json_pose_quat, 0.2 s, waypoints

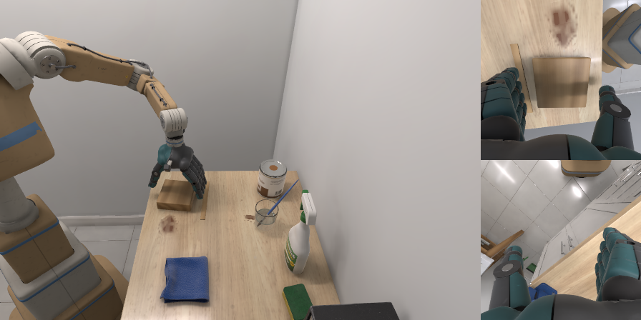R 659 -241 1108, 0 0 -100, 0 100 0, 156, tips 0 -96 181, 43 93 184, 14 93 184, -14 93 184, -43 93 184. L 316 452 980, 5 -8 -99, -79 -61 1, 156, tips 0 95 181, 43 -92 183, 14 -92 183, -14 -92 183, -43 -92 183. Camera 982 -21 1757, -48 61 -63, 75 65 6
{"right": {"position": [0.659, -0.241, 1.108], "rotation": [0.001, 0.000, -1.000, 0.001], "gripper": 0.156, "thumb": [0.000, -0.096, 0.181], "index": [0.043, 0.093, 0.184], "middle": [0.014, 0.093, 0.184], "ring": [-0.014, 0.093, 0.184], "little": [-0.043, 0.093, 0.184]}, "left": {"position": [0.316, 0.452, 0.980], "rotation": [0.026, 0.895, -0.443, 0.043], "gripper": 0.156, "thumb": [0.000, 0.095, 0.181], "index": [0.043, -0.092, 0.183], "middle": [0.014, -0.092, 0.183], "ring": [-0.014, -0.092, 0.183], "little": [-0.043, -0.092, 0.183]}}

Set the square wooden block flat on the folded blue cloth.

{"left": {"position": [0.316, 0.451, 0.954], "rotation": [0.025, 0.895, -0.443, 0.043], "thumb": [0.000, 0.095, 0.180], "index": [0.043, -0.091, 0.183], "middle": [0.014, -0.091, 0.183], "ring": [-0.014, -0.091, 0.183], "little": [-0.043, -0.091, 0.183]}}
